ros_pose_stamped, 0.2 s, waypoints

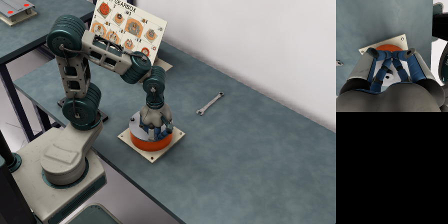R 368 -134 955, 0 0 -100, -45 89 0, 10, tips 0 -14 157, 13 0 158, 0 14 158, -14 0 158. Base. Camera -242 -740 1966, 52 46 -72, 67 -74 0
pose: {position: {x: 0.3676, y: -0.1344, z: 0.9549}, orientation: {x: -0.232, y: 0.973, z: 0.000, w: 0.000}}
gripper: {position: 0.0099}
thumb: {thumb_x: 0.0000, thumb_y: -0.0145, thumb_z: 0.1573}
index: {index_x: 0.0135, index_y: 0.0000, index_z: 0.1576}
middle: {middle_x: 0.0000, middle_y: 0.0144, middle_z: 0.1575}
ring: {ring_x: -0.0145, ring_y: 0.0000, ring_z: 0.1576}
base: {forward: 0.0000, left: 0.0000, turn_left: 0.000}

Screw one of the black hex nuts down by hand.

pose: {position: {x: 0.3677, y: -0.1338, z: 0.9529}, orientation: {x: -0.220, y: 0.975, z: 0.000, w: 0.000}}
gripper: {position: 0.0000}
thumb: {thumb_x: 0.0000, thumb_y: -0.0070, thumb_z: 0.1541}
index: {index_x: 0.0045, index_y: 0.0000, index_z: 0.1520}
middle: {middle_x: 0.0000, middle_y: 0.0030, middle_z: 0.1518}
ring: {ring_x: -0.0028, ring_y: 0.0000, ring_z: 0.1519}
